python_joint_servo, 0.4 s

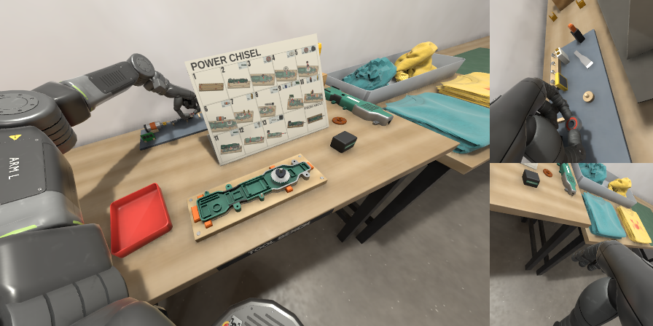R joints 134 87 -67 125 -72 100 -150, 332 -335 204, 0 0 -100, 97 26 0, 96, tips 15 -12 123, 21 106 124, 4 106 125, -13 107 122, -28 104 102. L joints -42 117 44 56 135 -59 -44, 589 543 49, 1 0 -100, -92 39 -1, 7, tips 18 -31 107, 18 -61 108, 6 -45 62, -10 -42 56, -22 -42 51. Torso joints 158. Base. Head 29 35. Camera 171 43 376, 58 39 -71, 47 -88 -10
right.servo_j([2.339, 1.510, -1.170, 2.184, -1.251, 1.746, -2.623])
right.gripper.move(0.096)
right.move_thumb(0.015, -0.012, 0.123)
right.move_index(0.021, 0.106, 0.124)
right.move_middle(0.004, 0.106, 0.125)
right.move_ring(-0.013, 0.107, 0.122)
right.move_little(-0.028, 0.104, 0.102)
left.servo_j([-0.738, 2.046, 0.760, 0.977, 2.364, -1.029, -0.770])
left.gripper.move(0.007)
left.move_thumb(0.018, -0.031, 0.107)
left.move_index(0.018, -0.061, 0.108)
left.move_middle(0.006, -0.045, 0.062)
left.move_ring(-0.010, -0.042, 0.056)
left.move_little(-0.022, -0.042, 0.051)
torso.move(0.158)
base.move(0.000, 0.000, 0.000)
head.move(0.498, 0.619)

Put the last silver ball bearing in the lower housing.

right.servo_j([2.340, 1.511, -1.169, 2.184, -1.251, 1.747, -2.623])
left.servo_j([-0.593, 1.976, 0.742, 1.037, 2.297, -1.141, -0.775])
left.gripper.move(0.000)
left.move_thumb(0.018, -0.034, 0.105)
left.move_index(0.018, -0.055, 0.106)
left.move_middle(0.006, -0.045, 0.063)
left.move_ring(-0.011, -0.043, 0.056)
left.move_little(-0.021, -0.042, 0.051)
